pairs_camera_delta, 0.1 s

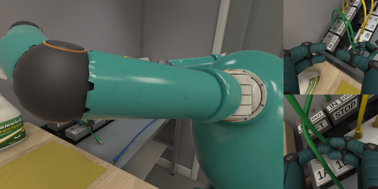R -279 118 706, -64 33 69, 76 12 64, 0, tips 0 -8 129, 12 6 130, -12 1 126. L -328 -41 594, -21 43 88, 96 28 9, 16, tips 0 17 130, 12 -16 131, -12 -16 131. Base. Camera 1262, 3 -94 -33

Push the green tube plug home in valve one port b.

R: position x=+2 y=+5 z=+3 rotation rx=-0.4 ry=+0.3 rz=-0.6 grip=+8 thumb thumb_x=+0 thumb_y=-6 thumb_z=-1 index index_x=+0 index_y=+6 index_z=-1 middle middle_x=+0 middle_y=+12 middle_z=+4 | L: position x=-1 y=-1 z=+1 grip=+1 thumb thumb_x=+0 thumb_y=+0 thumb_z=+0 index index_x=+0 index_y=+0 index_z=+0 middle middle_x=+0 middle_y=+0 middle_z=+0 | base forward=+0 left=+0 turn_left=+0.0
